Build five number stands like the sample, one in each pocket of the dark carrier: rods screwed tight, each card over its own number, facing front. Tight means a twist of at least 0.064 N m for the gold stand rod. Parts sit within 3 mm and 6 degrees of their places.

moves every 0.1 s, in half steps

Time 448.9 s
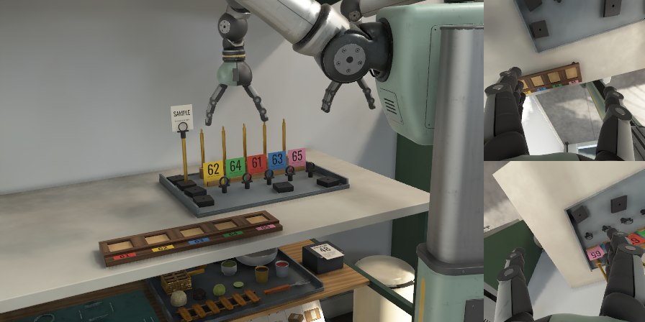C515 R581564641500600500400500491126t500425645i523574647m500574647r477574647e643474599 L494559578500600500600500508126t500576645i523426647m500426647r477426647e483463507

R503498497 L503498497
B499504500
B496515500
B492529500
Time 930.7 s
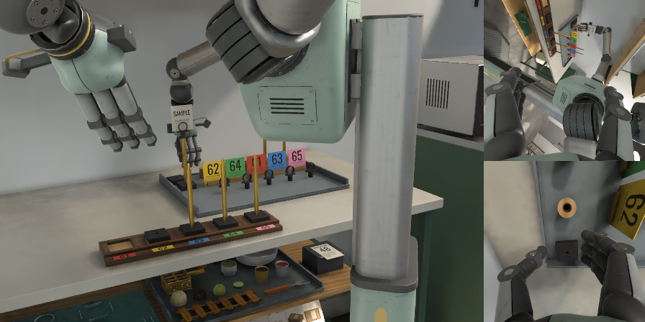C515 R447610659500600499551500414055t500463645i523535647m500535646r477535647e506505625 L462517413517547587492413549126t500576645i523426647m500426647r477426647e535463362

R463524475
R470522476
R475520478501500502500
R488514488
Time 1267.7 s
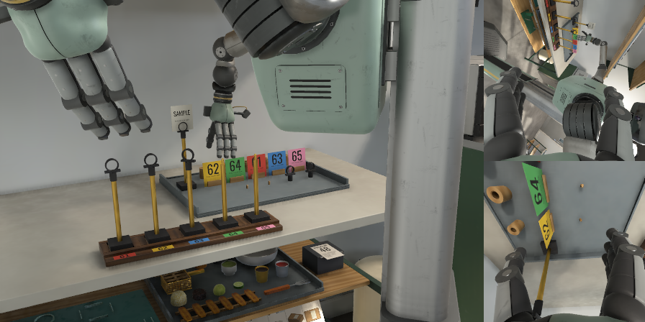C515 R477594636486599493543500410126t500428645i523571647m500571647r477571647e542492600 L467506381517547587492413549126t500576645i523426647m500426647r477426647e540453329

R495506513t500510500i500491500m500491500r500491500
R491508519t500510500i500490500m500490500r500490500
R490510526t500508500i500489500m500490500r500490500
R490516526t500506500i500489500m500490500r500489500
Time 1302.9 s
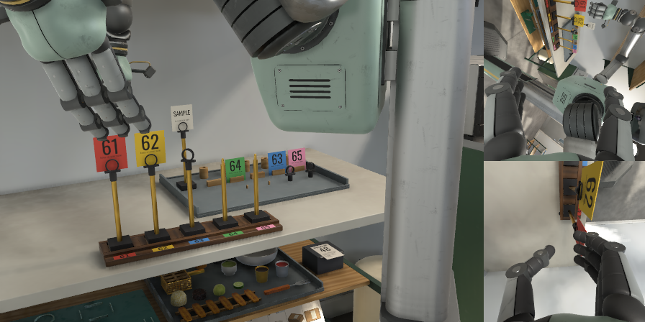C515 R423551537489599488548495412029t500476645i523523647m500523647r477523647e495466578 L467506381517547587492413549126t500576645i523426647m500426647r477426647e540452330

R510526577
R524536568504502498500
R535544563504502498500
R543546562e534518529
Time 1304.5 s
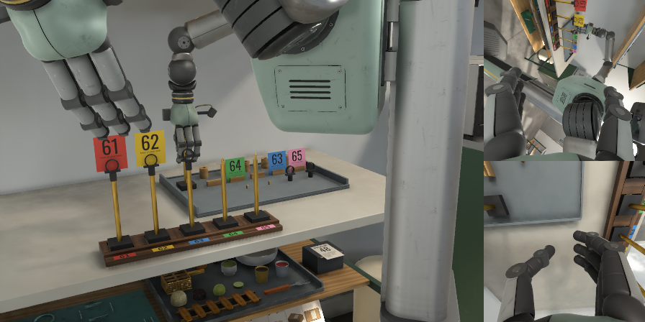C515 R458587591496600496544498410029t500476645i523523647m500523647r477523647e525483597 L467506381517547587492413549126t500576645i523426647m500426647r477426647e540453330

R561518563504502498500e552520514
R561518563
R557518560504500498500
R552518554503500497500
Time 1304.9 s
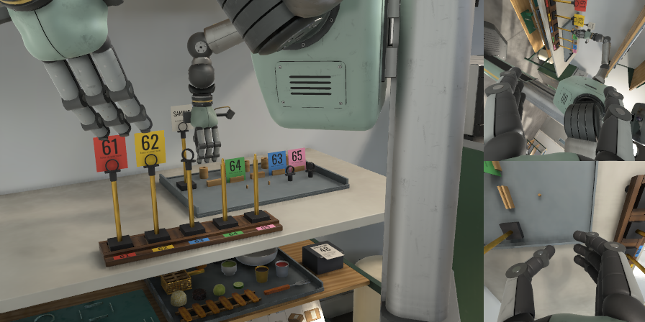C515 R470591604498600498544499410029t500476645i523523647m500523647r477523647e536487599 L467506381517547587492413549126t500576645i523426647m500426647r477426647e539451329

R550514548503502497500
R545512543
R538508536
R528506529502500499500e521514502
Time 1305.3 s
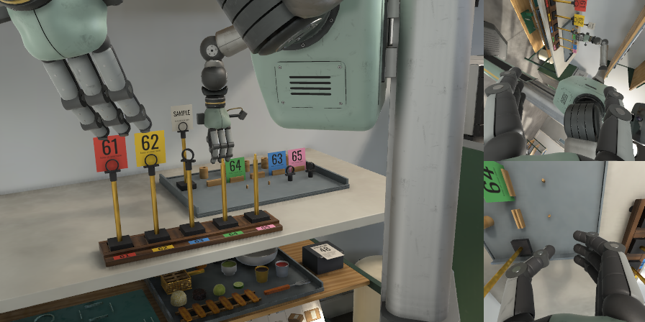C515 R479594613499600499543500409029t500476645i523523647m500523647r477523647e543489600 L467506381517547587492413549126t500576645i523426647m500426647r477426647e539451329

R520506522
R513504514502500499500
R508500508
R505500502
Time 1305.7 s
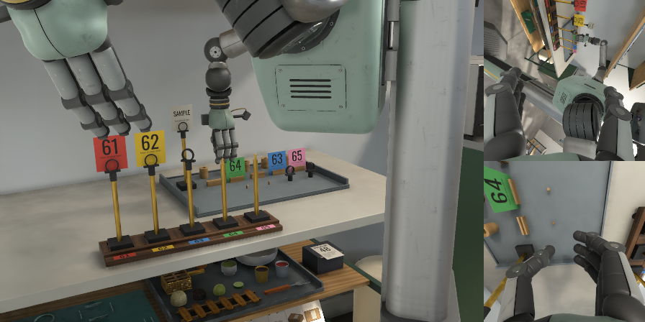C515 R481595616500600500543500410029t500476645i523523647m500523647r477523647e545491600 L467506381517547587492413549126t500576645i523426647m500426647r477426647e540453329

R503500501
hold
R502498499
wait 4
R500498496
hold
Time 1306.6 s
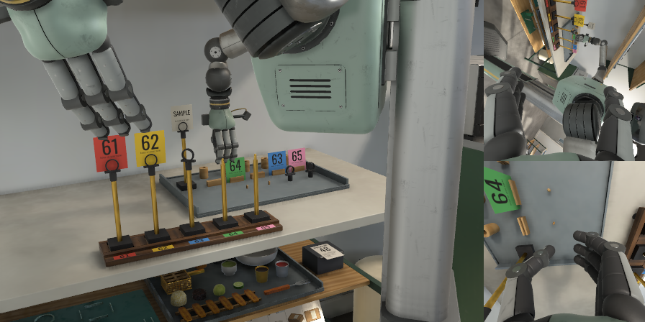C515 R481595616500600500543500410029t500476645i523523647m500523647r477523647e545491600 L467506381517547587492413549126t500576645i523426647m500426647r477426647e540452330

hold
hold
B498498500
B491492500
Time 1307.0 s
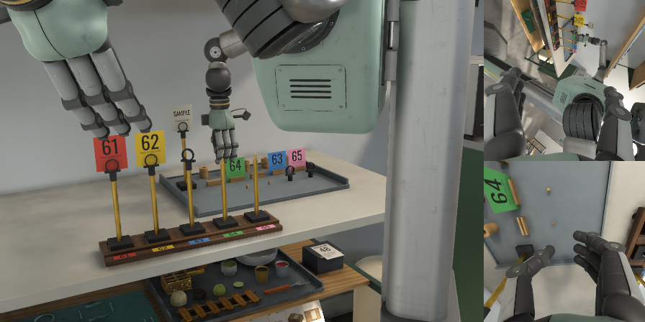C515 R481595616500600500543500410029t500476645i523523647m500523647r477523647e545491600 L467506381518547587492413549126t500576645i523426647m500426647r477426647e540452330

B482483500
B473474501
B465467501
B459462500
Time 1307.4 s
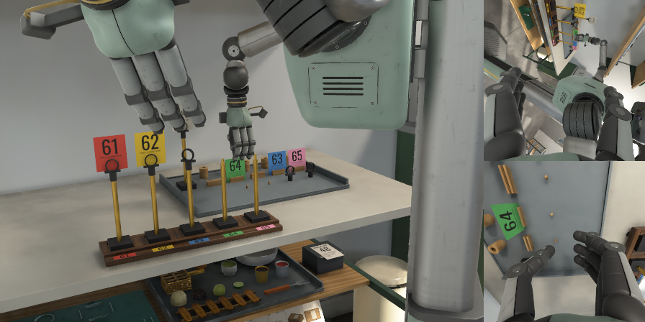C515 R497595623500600500543500410029t500476645i523523647m500523647r477523647e559491606 L484506388517547587492413549126t500576645i523426647m500426647r477426647e554452336

B454458500
B454457501
B455458501
B457460501
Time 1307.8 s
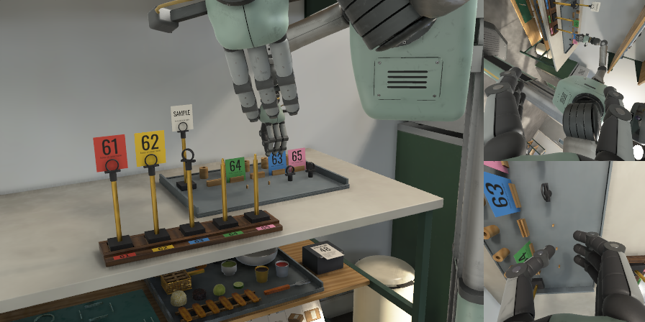C515 R522595635499600500543500410029t500476645i523523647m500523647r477523647e583491618 L509506400517547587492413549126t500576645i523426647m500426647r477426647e579452347

R499498498 B462465501
B468470500
B476477500
B485486500
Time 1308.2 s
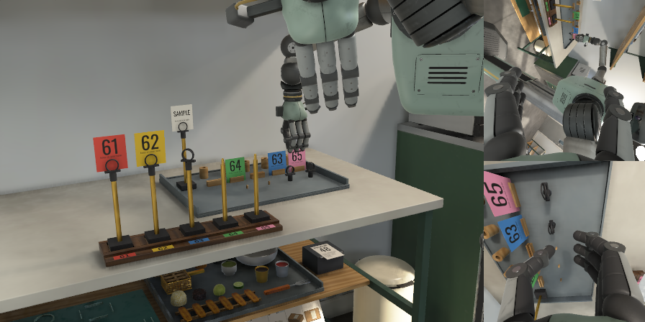C515 R538595642499600500543500410029t500476645i523523647m500523647r477523647e600491626 L526505407517547587492413549126t500576645i523426647m500426647r477426647e596453355

hold
hold
hold
hold
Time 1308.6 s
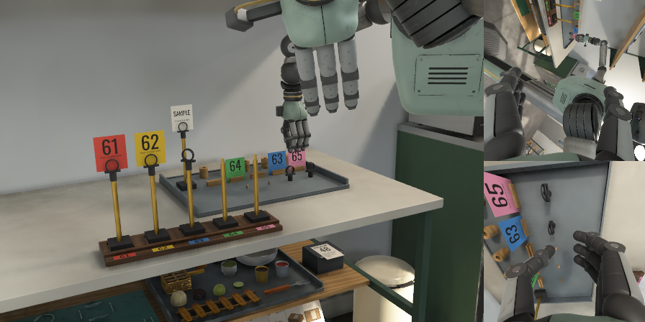C515 R537595642500600500543500410029t500476645i523523647m500523647r477523647e602490627 L524506407517547587491413549126t500576645i523426647m500426647r477426647e598452356

hold
hold
hold
hold
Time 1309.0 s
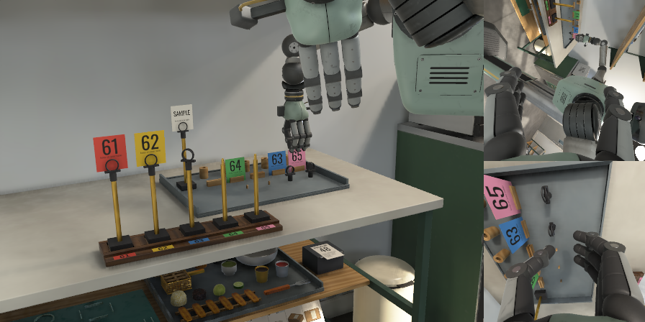C515 R539595642499600500543500410029t500476645i523523647m500523647r477523647e602491627 L526506407517547587492413549126t500576645i523426647m500426647r477426647e598452356

hold
hold
Ri500501500r500501500
Rt500492503i500514503m500509503r500514503
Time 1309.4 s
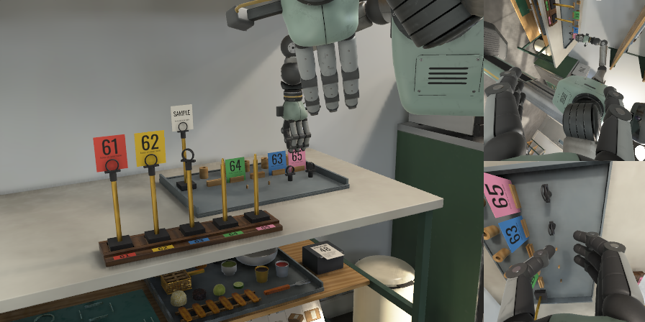C515 R538595642500600500543500410030t500475645i523523647m500523647r477523647e602491627 L525506407517547587492413549126t500576645i523426647m500426647r477426647e598453356

Rt500474505i500534504m500526505r500542502
Rt500461503i500557495m500541502r500559494
Rt500457497i500563481m500541497r500562481
Ri500546480m500528495r500541480
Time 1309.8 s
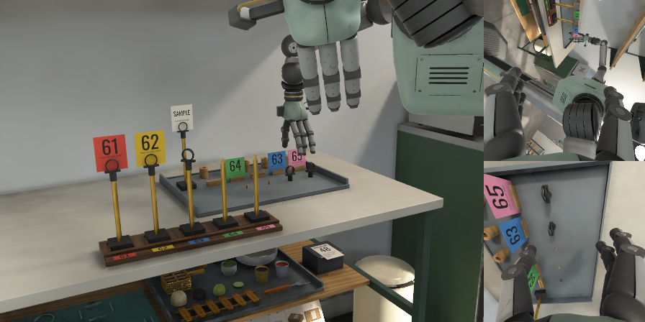C515 R538595642500600500543500410111t500437649i523586641m500566650r477588640e602491627 L525506407517547587492413549126t500576645i523426647m500426647r477426647e598452356

Rt500482495
Ri500510492r500509493
Rr500504497
Rt500500499m500498499r500502498
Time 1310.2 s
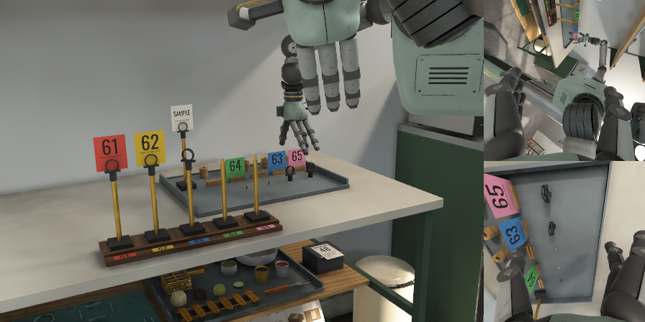C515 R538595642500600500543500410126t500426646i523602630m500574647r477602630e602491627 L525506407517547587492413549126t500576645i523426647m500426647r477426647e598452356

R502500499t500504499m500495499
R501502502t500507500m500492500
R500504504t500509500m500491500
R498506505t500510500m500490500r500501500
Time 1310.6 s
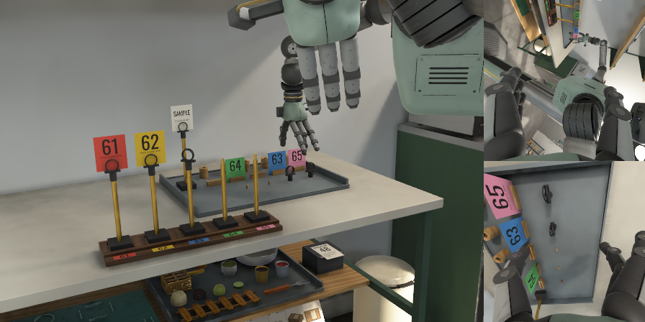C515 R538596643500600500543500410112t500434646i523602629m500564647r477602629e601491627 L525506407517547587492413549126t500576645i523426647m500426647r477426647e598452356

R498510510t500509500m500489500
R499512512t500507500m500489500
R498516514t500506499m500489500
R498518514t500506499m500489500
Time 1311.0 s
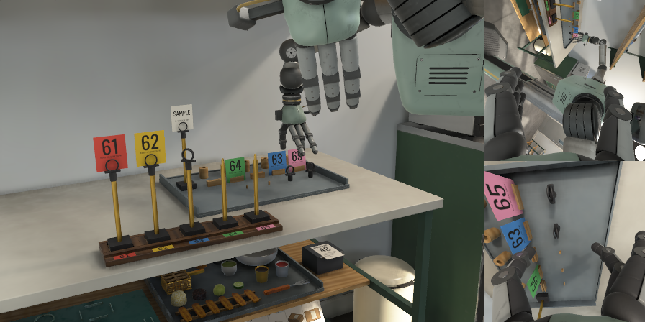C515 R537599646500600500543500410090t500443645i523602629m500550647r477603629e599491626 L525506407517547587492413549126t500576645i523426647m500426647r477426647e598452356

R496522515500502500500t500507499m500489500
R495526518t500508500m500488500
R496530515t500508500m500488500
R497532512t500509500m500488500
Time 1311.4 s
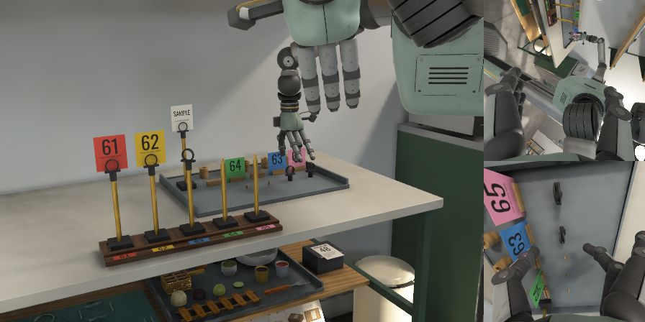C515 R536606649500600500542500409068t500451645i523602629m500536647r477603629e594494626 L525506407517547587492413549126t500576645i523426647m500426647r477426647e598452356

R499534507t500509500m500488500
R502536504t500509500m500489500e488524497
R502536499t500509500m500495500
R502534499t500510500m500496500
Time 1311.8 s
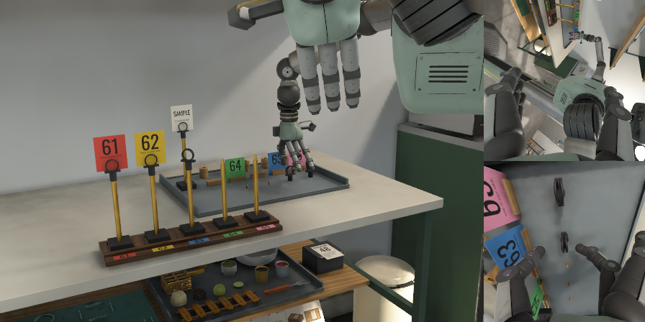C515 R535614650500600500542500409048t500460645i523602629m500526647r477603629e591498625 L525506407517547587492413549126t500576645i523426647m500426647r477426647e598452356

R499530498t500511500
R499526498t500512500
R501522497t500502499m500496499
R502518499t500504499i500497503m500491498r500498502
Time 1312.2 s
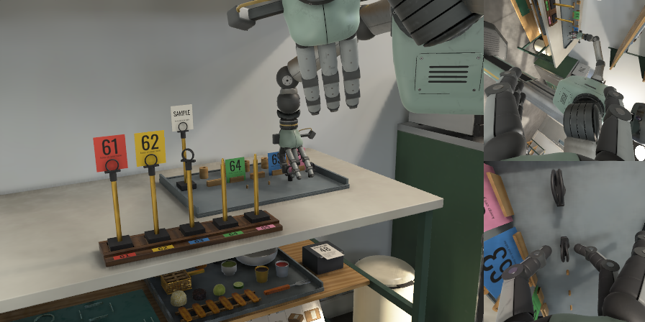C515 R535620650500600500542500409035t500469645i523602629m500522646r477603629e588501625 L525506407517547587492413549126t500576645i523426647m500426647r477426647e598452356

R502514499t500503500i500501500m500501500r500499500
R502510499t500502500m500501500
Rt500506499i500498501m500496499r500499500
R501502497t500503500i500500499m500502500r500502498
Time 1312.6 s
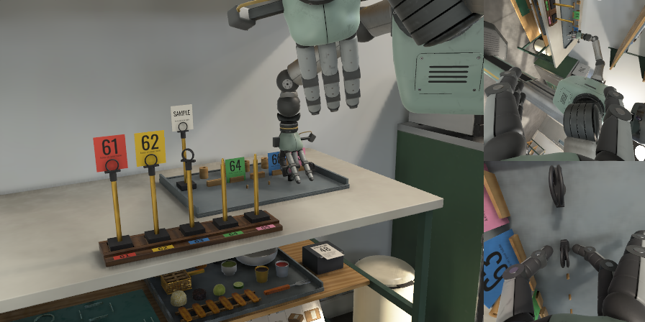C515 R535622650500600500542500409028t500473644i523600632m500519646r477598634e587502624 L525506407517547587492413549126t500576645i523426647m500426647r477426647e598452356

R502500499i500502498r500502498
Ri500502498m500505501r500502498
hold
Ri500503498
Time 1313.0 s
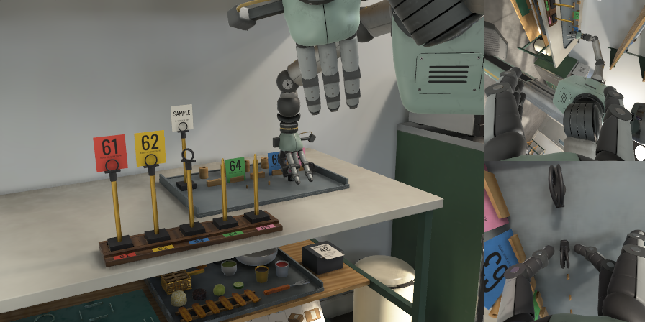C515 R535622650500600500542500409031t500474645i523598634m500524646r477596635e587502624 L525506407517547587492413549126t500576645i523426647m500426647r477426647e598452356

Ri500503498
Ri500504496
hold
Ri500503497r500505496
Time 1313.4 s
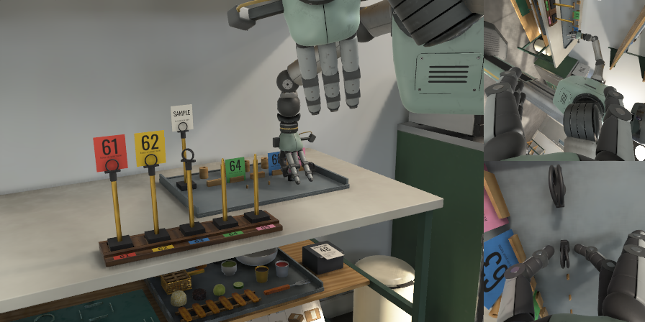C515 R535622650500600500542500409032t500474645i523599633m500524646r477595635e587502624 L525506407517547587492413549126t500576645i523426647m500426647r477426647e598452356

Rt500502500i500504497m500498500r500507494
R505500498t500504500m500495500r500507494
R508500499t500504500
Rt500504500m500495500
